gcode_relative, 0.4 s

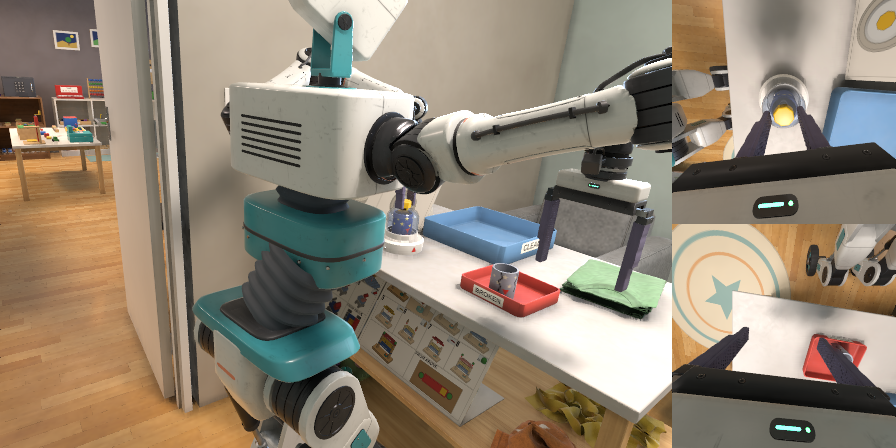R 300 -420 163, 0 0 -100, 14 99 0, 128. L 471 86 136, 0 0 -100, 100 8 0, 48. Base. Camera -518 -610 460, 68 66 -32, 71 -70 5

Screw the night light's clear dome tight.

T2 G91 G1 X0.0 Y0.0 Z0.0 A0.0 B0.0 C0.0 S27.2
